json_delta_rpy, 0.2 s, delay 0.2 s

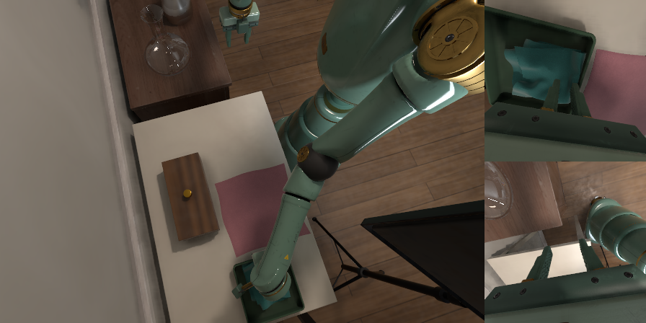R 388 -112 1015, 7 2 -100, -95 -32 -7, 50. L 281 604 880, 1 0 -100, 31 -95 0, 20. Base. Camera 351 517 1738, 1 -28 -96, -100 -4 0

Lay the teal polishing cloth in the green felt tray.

{"left": {"position": {"x": 1.4, "y": 5.3, "z": 15.7}}}
